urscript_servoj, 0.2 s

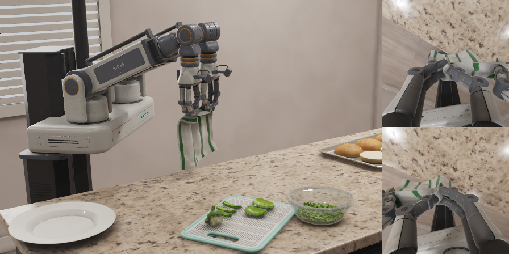R joints 11 113 8 0 -114 96, 433 -248 1131, -2 0 -100, -30 -95 0, 0, tips 0 -20 144, 12 -3 144, -12 -4 144. L joints -36 108 117 0 -108 108, 467 -129 1128, 0 0 -100, -30 -95 0, 0, tips 0 11 145, 12 -4 146, -12 -4 146. Torso joints 700. Camera 857 -1912 1503, -24 94 -24, 97 24 -3
servoj([0.1991, 1.9694, 0.008, -0.0009, -1.9891, 1.6747]) # right
rq_move(255) # right
set_thumb([0.000, -0.020, 0.144]) # right
set_index([0.012, -0.003, 0.144]) # right
set_middle([-0.012, -0.004, 0.144]) # right
servoj([-0.6216, 1.8804, 0.117, -0.0011, -1.8766, 1.8902]) # left
rq_move(255) # left
set_thumb([0.000, 0.011, 0.145]) # left
set_index([0.012, -0.004, 0.146]) # left
set_middle([-0.012, -0.004, 0.146]) # left
set_torso([0.700])

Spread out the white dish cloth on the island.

servoj([0.2026, 1.9673, 0.009, -0.0047, -1.9877, 1.6713]) # right
set_thumb([0.000, 0.001, 0.134]) # right
set_index([0.012, -0.018, 0.136]) # right
set_middle([-0.012, -0.018, 0.136]) # right
servoj([-0.6216, 1.8781, 0.118, -0.0059, -1.8763, 1.8929]) # left
set_thumb([0.000, -0.012, 0.132]) # left
set_index([0.012, 0.014, 0.136]) # left
set_middle([-0.012, 0.013, 0.136]) # left
